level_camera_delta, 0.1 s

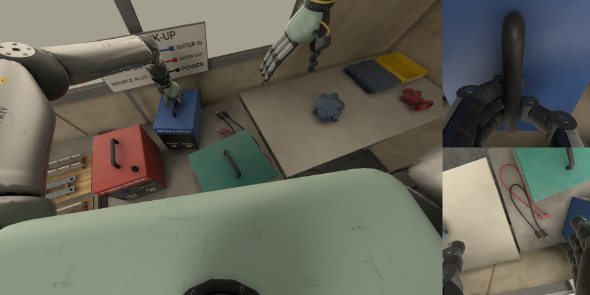R 205 291 411, 0 100 0, -99 1 -15, 126, tips 0 -75 145, 23 74 147, 0 74 147, -23 74 147. L -235 583 559, 0 97 23, -100 -1 6, 0, tips 0 0 140, 23 1 141, 0 -8 148, -23 -6 144. Base. Camera 843, 0 89 45, 100 -1 0

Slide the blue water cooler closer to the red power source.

R505503505499500500500 L529492517503502499501t500479486i500500500m500522489r500510495 B501500499
